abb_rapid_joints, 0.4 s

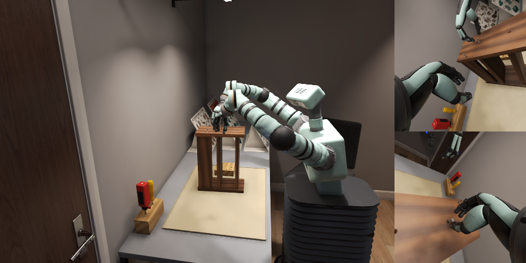R joints 128 53 -81 80 134 -80 36, 560 -36 391, 0 0 -100, 71 70 0, 20, tips 13 23 104, 21 56 106, 5 56 105. L joints 126 76 -78 94 136 -82 35, 527 159 408, 4 -4 -100, -76 64 -6, 30, tips 13 -18 104, 18 -60 106, 3 -61 105. Torso joints 190. Base. Camera 362 1444 821, 20 -93 -31, -98 -20 -4
T_ROB_R: MoveAbsJ [128.3,53.5,-81.5,79.9,134.2,-79.8,35.8], vmax, fine, tool0;
T_ROB_R: g_MoveTo 20.0;
T_ROB_R: Set_thumb [12.7,23.2,104.3];
T_ROB_R: Set_index [20.5,56.0,105.5];
T_ROB_R: Set_middle [5.4,55.6,105.1];
T_ROB_L: MoveAbsJ [125.9,75.5,-77.9,94.5,136.3,-82.3,34.9], vmax, fine, tool0;
T_ROB_L: g_MoveTo 30.1;
T_ROB_L: Set_thumb [13.2,-18.0,104.2];
T_ROB_L: Set_index [17.8,-60.4,105.5];
T_ROB_L: Set_middle [3.1,-61.0,105.4];
Set_torso [190.2];
Set_base [0.0,0.0,0.0];

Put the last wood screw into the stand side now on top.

T_ROB_R: MoveAbsJ [130.2,59.5,-83.4,81.4,135.6,-81.6,36.5], vmax, fine, tool0;
T_ROB_R: g_MoveTo 19.7;
T_ROB_R: Set_thumb [13.1,22.6,104.2];
T_ROB_R: Set_index [20.5,55.9,105.5];
T_ROB_R: Set_middle [5.4,56.2,105.1];
T_ROB_L: MoveAbsJ [126.0,75.5,-77.9,94.4,136.3,-82.4,35.0], vmax, fine, tool0;
T_ROB_L: g_MoveTo 29.8;
T_ROB_L: Set_thumb [13.1,-18.1,104.2];
T_ROB_L: Set_index [17.8,-61.2,105.3];
Set_base [-0.1,0.0,0.0];
